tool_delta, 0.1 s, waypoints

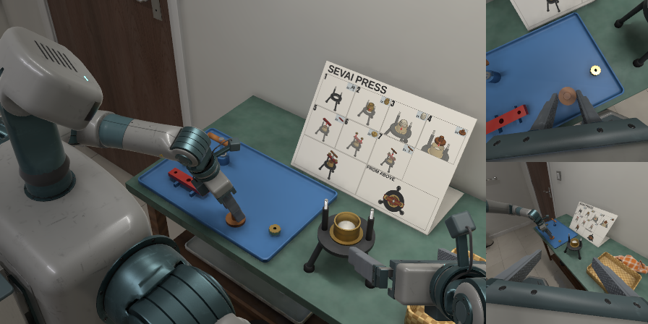R 203 713 613, -17 58 80, 98 17 9, 128. L -68 1085 1102, 31 93 18, 51 0 -86, 46. Base. Camera 1133, -3 65 76, 100 4 0

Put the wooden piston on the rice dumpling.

R501500500501500499500 L500499508499500501500 B500500500
